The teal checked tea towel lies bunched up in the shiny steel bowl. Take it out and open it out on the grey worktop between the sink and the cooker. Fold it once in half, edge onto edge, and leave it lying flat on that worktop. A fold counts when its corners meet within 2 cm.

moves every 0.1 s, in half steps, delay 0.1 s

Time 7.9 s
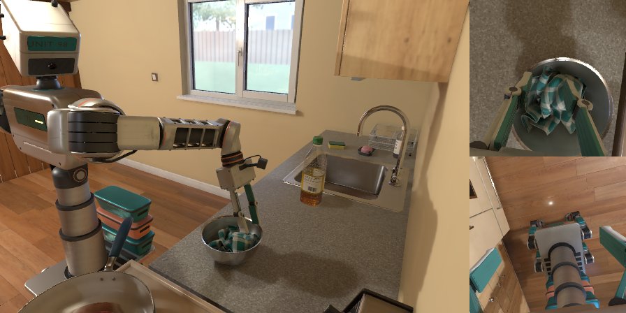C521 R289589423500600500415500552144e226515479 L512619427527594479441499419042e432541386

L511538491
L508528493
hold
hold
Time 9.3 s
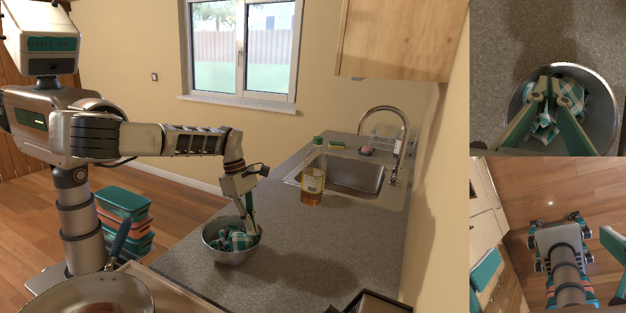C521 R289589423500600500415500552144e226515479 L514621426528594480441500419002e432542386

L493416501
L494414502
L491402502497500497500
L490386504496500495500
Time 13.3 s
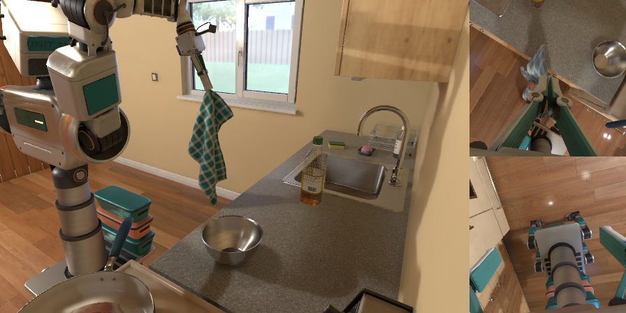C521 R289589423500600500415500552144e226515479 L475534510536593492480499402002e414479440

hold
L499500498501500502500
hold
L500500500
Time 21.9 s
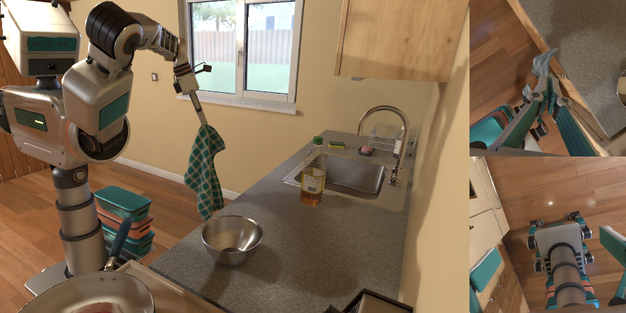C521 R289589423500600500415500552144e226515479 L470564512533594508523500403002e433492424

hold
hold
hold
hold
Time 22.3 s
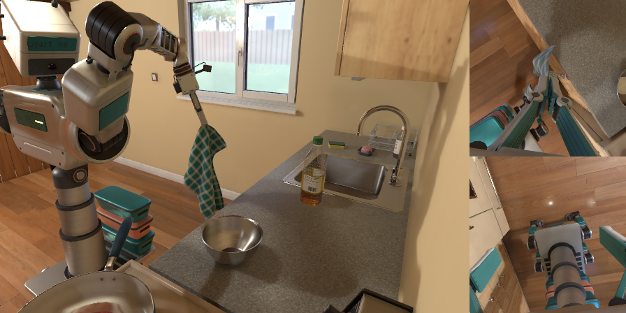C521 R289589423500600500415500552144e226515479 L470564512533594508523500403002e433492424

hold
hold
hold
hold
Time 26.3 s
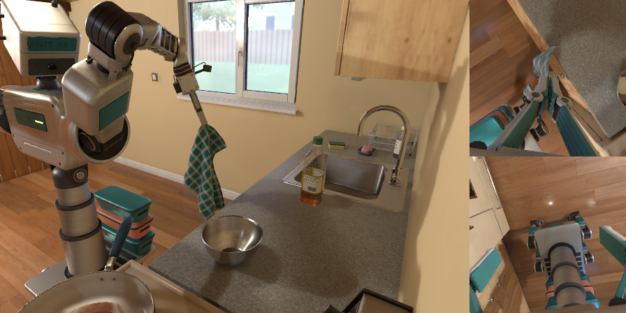C521 R289589423500600500415500552144e226515479 L470564512533594508523500403002e433492424

hold
hold
hold
L525520483e524524482
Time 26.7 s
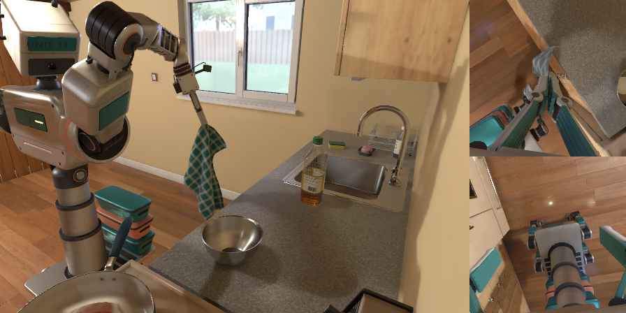C521 R289589423500600500415500552144e226515479 L470564512533594508523500403002e433492424

L550540466e539544466
L570558452e548560455
L576562450
L574560451
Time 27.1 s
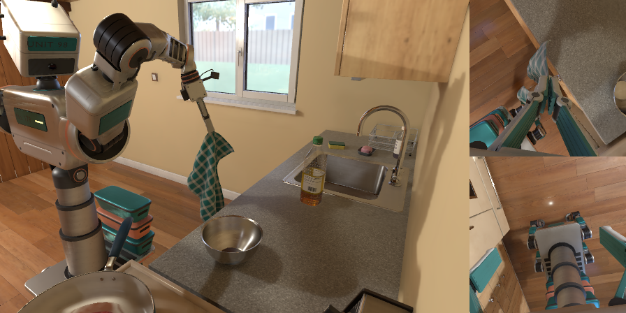C521 R289589423500600500415500552144e226515479 L478571506532594508523501403002e438499419

L573558452
L574558451
L576560450
L573560449
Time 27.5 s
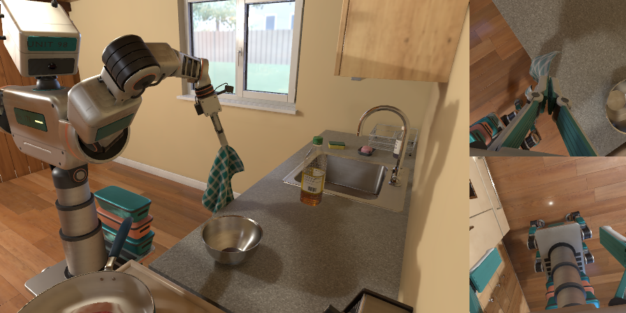C521 R289589423500600500415500552144e226515479 L491581497532594508523501403002e444509413

L574560451
L574558451
L576558450
L577556448
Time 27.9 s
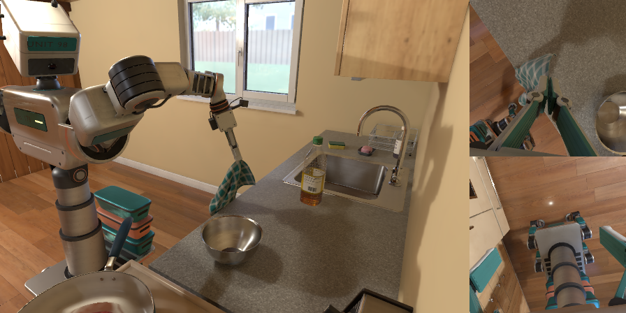C521 R289589423500600500415500552144e226515479 L504592489532594508523500403002e448519408

L577556448
L577554448498500494500
L580552448494500490500
L581550447494500487500
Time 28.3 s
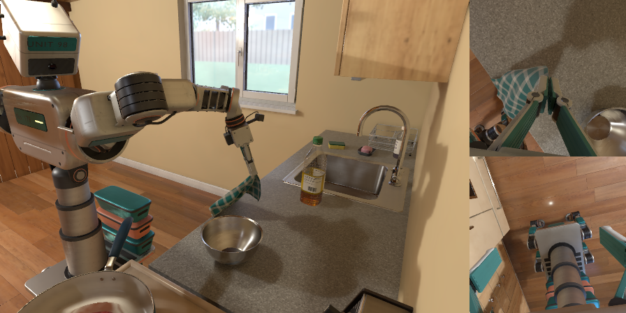C521 R289589423500600500415500552144e226515479 L518602480533594508523500403002e451526405

L581550447492500485500
L581548447492500485500
L581546447492500485500
L581546447492500485500
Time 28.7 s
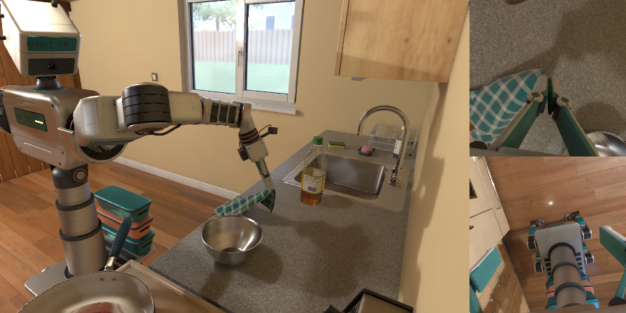C521 R289589423500600500415500552144e226515479 L532610471540591504523494403002e453532404

L583544446492500485500
L583544446491500487500
L584544447491500487500
L584544447492500485500
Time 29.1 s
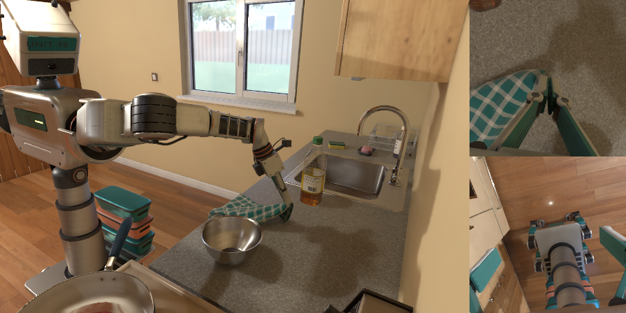C521 R289589423500600500415500552144e226515479 L546619462547588499523487403002e457537405

L584542447492500485500
L581538447492500485500
L577534451492500485500
L575530452492500485500
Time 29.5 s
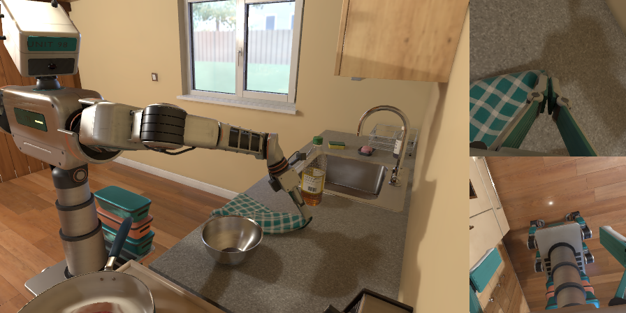C521 R289589423500600500415500552144e226515479 L561626452553585496522481404002e461543407

L574528454492500485500
L573528452492500485500
L575526452492500485500
L575526452492500485500
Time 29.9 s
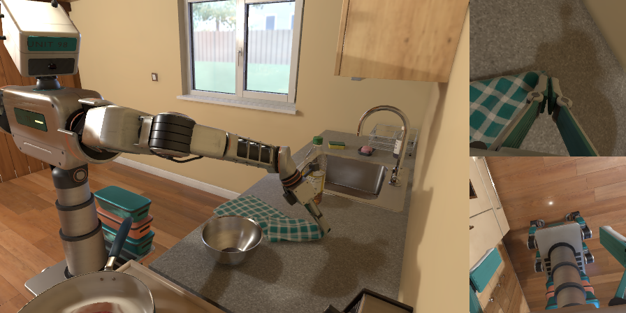C521 R289589423500600500415500552144e226515479 L573632444560580492520476405002e465549410

L571524456492500485500
L549518468
hold
hold
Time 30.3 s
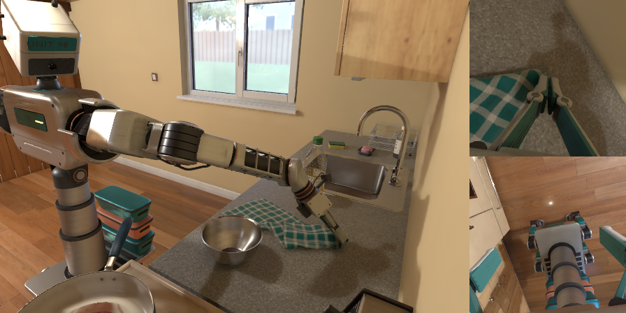C521 R289589423500600500415500552144e226515479 L584636437565575489519471406002e469555414

L502498499
hold
hold
hold
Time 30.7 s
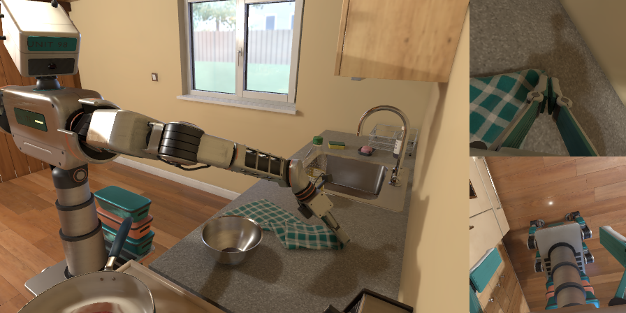C521 R289589423500600500415500552144e226515479 L585636437565575489518470406002e469555415

L502510499
L502520499500502500527
L503522497
hold
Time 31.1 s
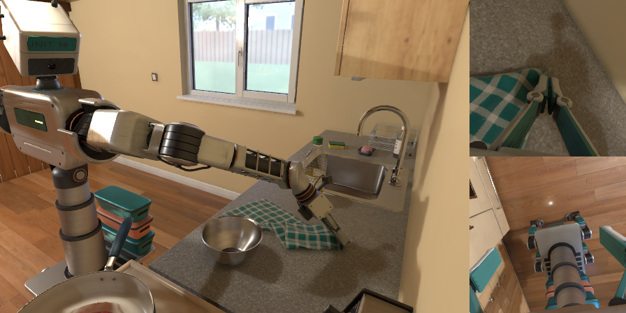C521 R289589423500600500415500552144e226515479 L585638437565575489518471406003e470556415

hold
hold
hold
L498494501500498500503
L492458499
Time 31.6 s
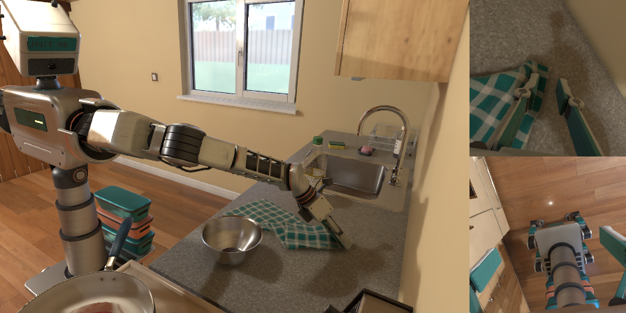C521 R289589423500600500415500552144e226515479 L585639437565575489517470406029e470556416

L480420499500500500503
L463396506498500504500
L448400522501496510500e465444469
L432422544500492521500
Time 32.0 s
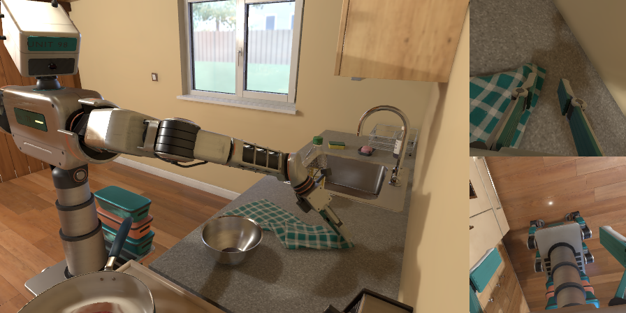C521 R289589423500600500415500552144e226515479 L582628437565575489518470406035e467551412

L419444563502490530500
L410460576503488537500
L407468582503486540500
L405474583503486540500
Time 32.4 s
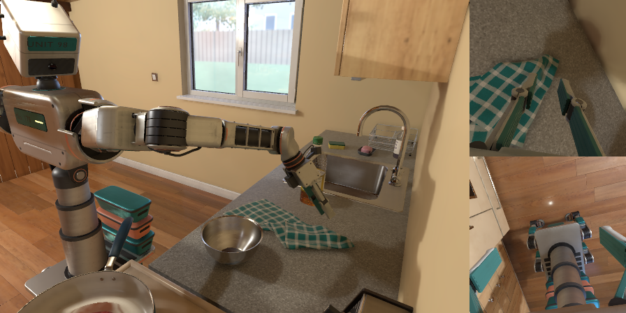C521 R289589423500600500415500552144e226515479 L569616446554584492527474407035e463544409

L405480583502486538500
L404488585502486538500
L402494586502486538500
L402504586502486533500
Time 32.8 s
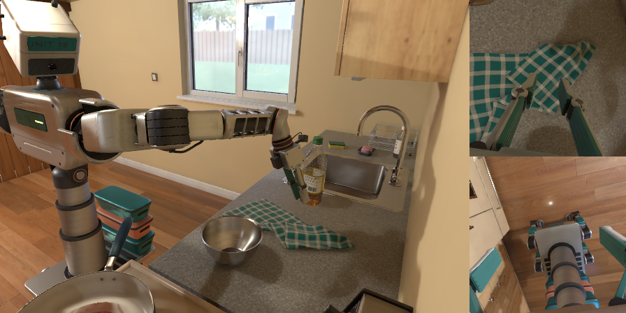C521 R289589423500600500415500552144e226515479 L553612460535594497539483410035e464544410

L404514585501488528500
L404526582500488524500
L404532582500488524500
L406538580499488523500
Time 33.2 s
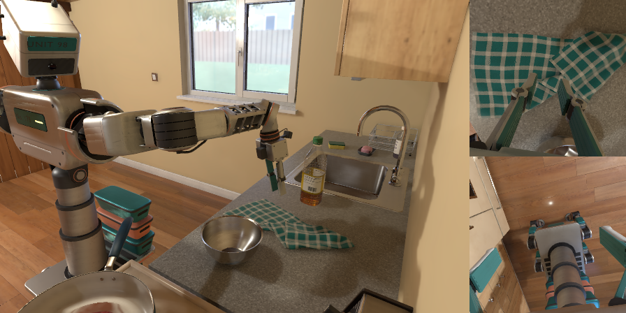C521 R289589423500600500415500552144e226515479 L536613475519598500548490413035e467546413

L407540579500488521500
L409542578500488521500
L415540572500488518500
L439528551499492514500
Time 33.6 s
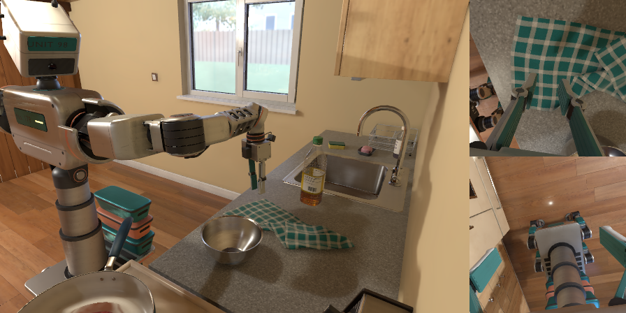C521 R289589423500600500415500552144e226515479 L519620489506600500555496417035e471551417

hold
hold
L498500501501500502500
hold
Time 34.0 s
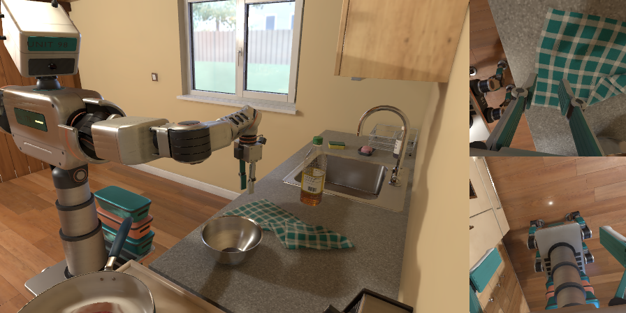C521 R289589423500600500415500552144e226515479 L512624495501600499558499419035e473556420

hold
L502536506500498500500
L502572509500496500500
L502594511500494500500
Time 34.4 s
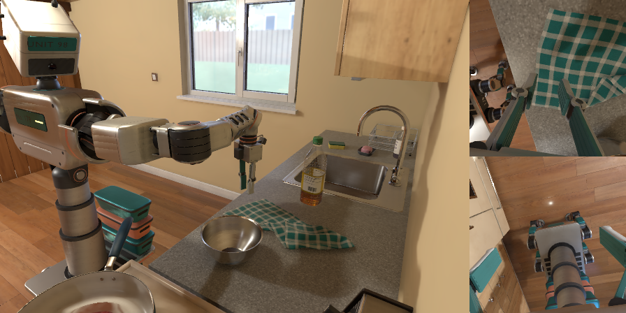C521 R289589423500600500415500552144e226515479 L512625496500600500558500419035e473556421

L502586509500494500500
L502566506
L500548503
L501528502
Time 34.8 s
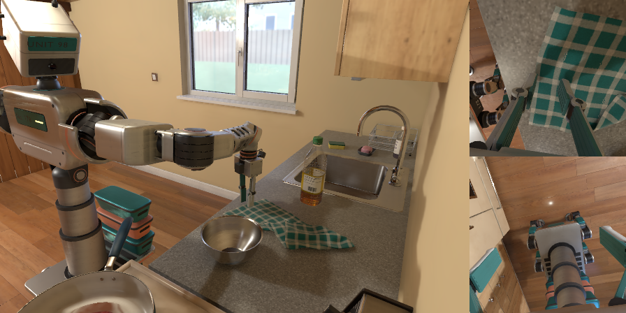C521 R289589423500600500415500552144e226515479 L512640497500600499561500421035e475561423

hold
hold
hold
L500506500500500500494
hold
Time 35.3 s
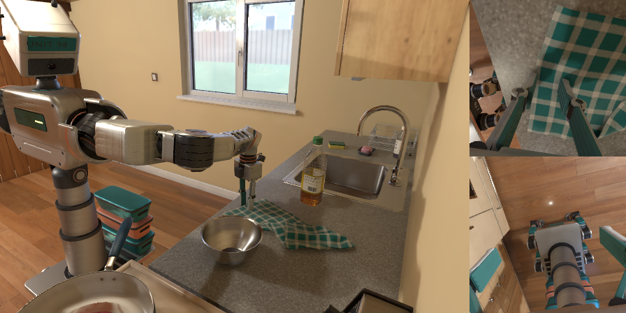C521 R289589423500600500415500552144e226515479 L512643497500600500561500421035e475562423

hold
hold
hold
hold
L502506499500500500496
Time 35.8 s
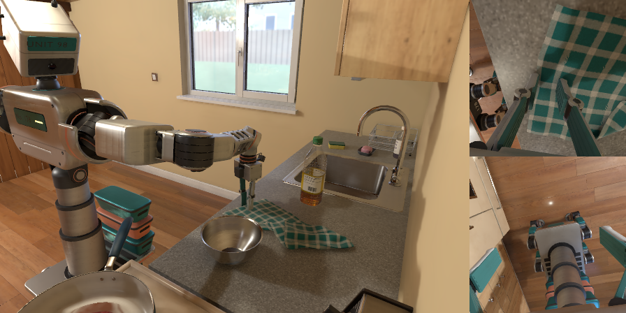C521 R289589423500600500415500552144e226515479 L512643498500600500561500421029e475562423

hold
L500508497
hold
L499508498498500501490
L499508498498500501490
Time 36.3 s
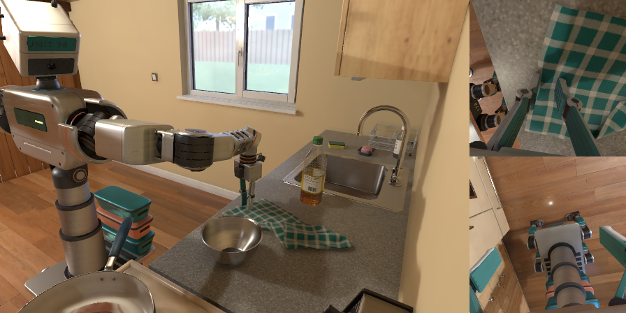C521 R289589423500600500415500552144e226515479 L512643497500600500561500421025e475561423

L500506500500500500492
L500506500500500500492
hold
L502504499500500500495
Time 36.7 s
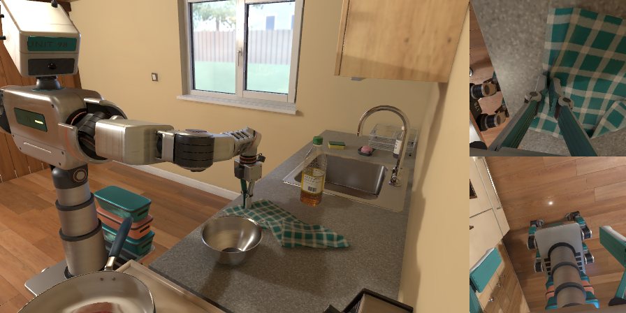C521 R289589423500600500415500552144e226515479 L512643497500600500561500421006e475562423

hold
hold
hold
hold
L502486496
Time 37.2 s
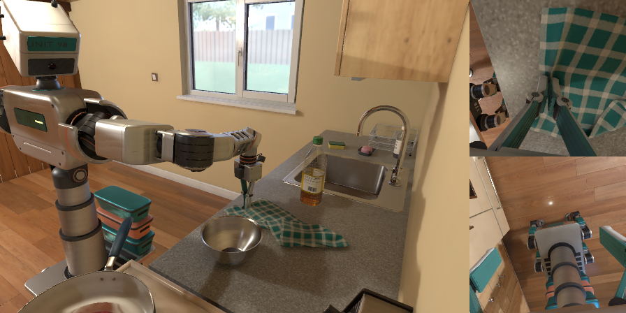C521 R289589423500600500415500552144e226515479 L512643497500600501561500421002e475562423

L505468493
L508450491
L509444486
L517434477
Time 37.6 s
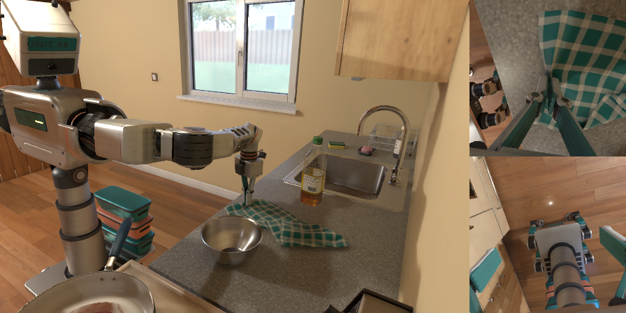C521 R289589423500600500415500552144e226515479 L513638496500600500561500421002e475560422

L526426466
L534418457
L536416453e485466483
L537414451e488464489
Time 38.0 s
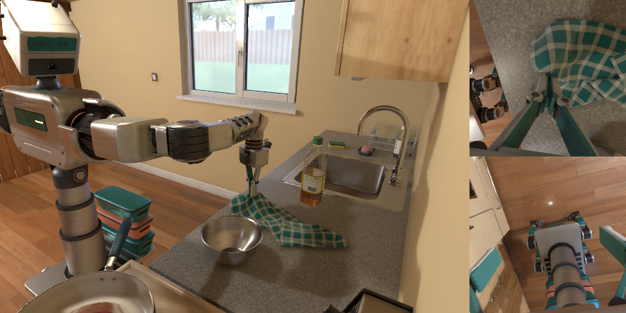C521 R289589423500600500415500552144e226515479 L518625490500600501561500421002e473555419

L537416451
L536416453
L536416453
L533414455
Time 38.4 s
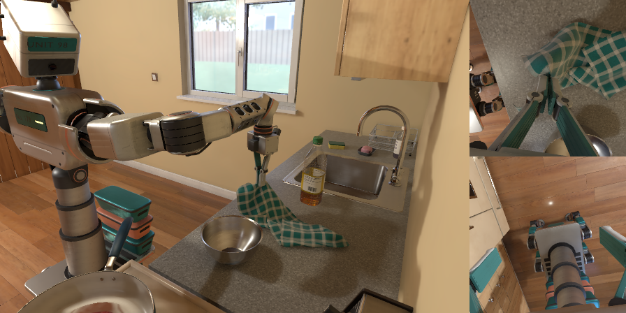C521 R289589423500600500415500552144e226515479 L524610482500600501561501421002e470549417

L530410458
L522404465
L516400473497498500500
L507398481497496500500
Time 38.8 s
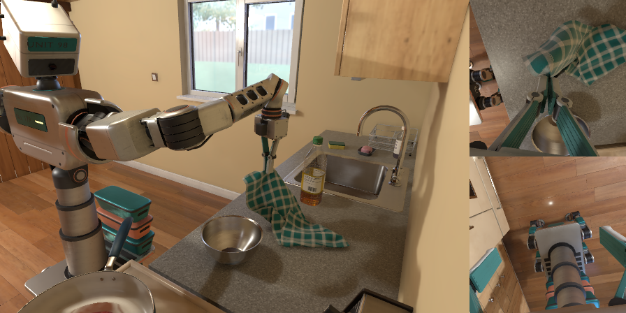C521 R289589423500600500415500552144e226515479 L529593475500600501561501421002e469546417

L501396489498494501500
L493392495500494500500
L486392502500492500500
L478392509500492500500e476420521
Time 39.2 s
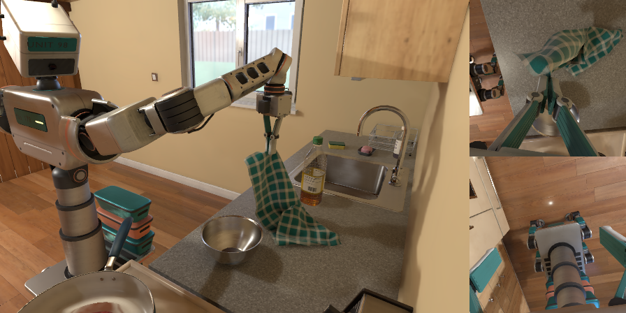C521 R289589423500600500415500552144e226515479 L529575473500600500563500423002e468536420

L471398515500492500500
L457408524500492500500
L444420530500490500500
L431436537500488500500
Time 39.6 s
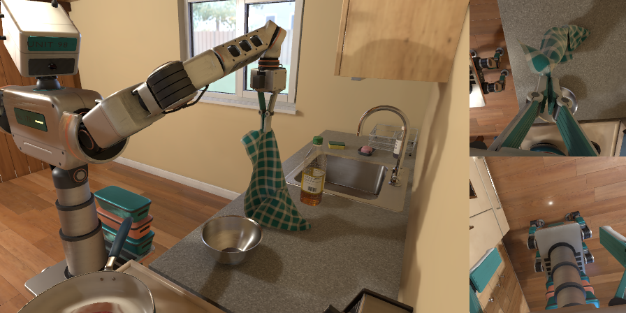C521 R289589423500600500415500552144e226515479 L523558476500600500567500426002e464522424

L425452542501486502500
L421472546501484502500e475472496
L419484550501484502500e481480493
L417494551501484502500e483486493
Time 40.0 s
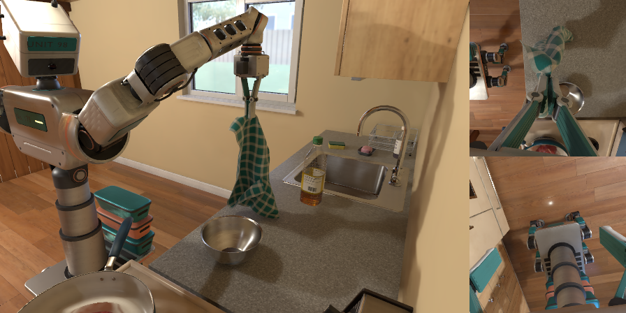C521 R289589423500600500415500552144e226515479 L510550483501600500573499432002e458513424

L415498551500486503500e485484498
L415500551500486503500
L415500551501486502500
L417500551501486502500
